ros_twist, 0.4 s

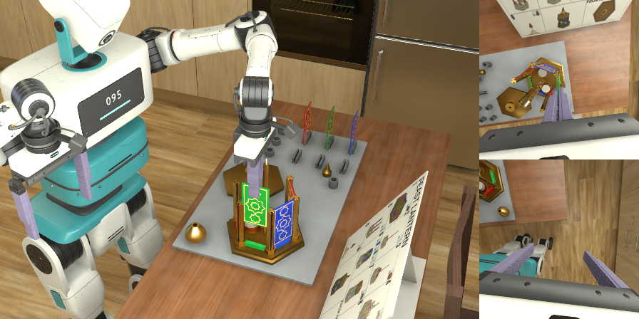R 274 -291 1167, 0 0 -100, 0 -100 0, 128. L 501 59 1087, 0 0 -100, 22 -98 0, 2. Base. Camera 1096 -835 1997, -46 65 -61, 82 57 -1

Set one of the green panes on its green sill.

right_twist: {linear: {x: 0.000, y: 0.000, z: 0.000}, angular: {x: 0.00, y: 0.00, z: 0.00}}
right_gripper: {position: 0.128}
left_twist: {linear: {x: 0.001, y: 0.000, z: -0.025}, angular: {x: 0.00, y: 0.00, z: 0.00}}
left_gripper: {position: 0.003}
cmd_vel: {linear: {x: 0.000, y: 0.000}, angular: {z: 0.000}}
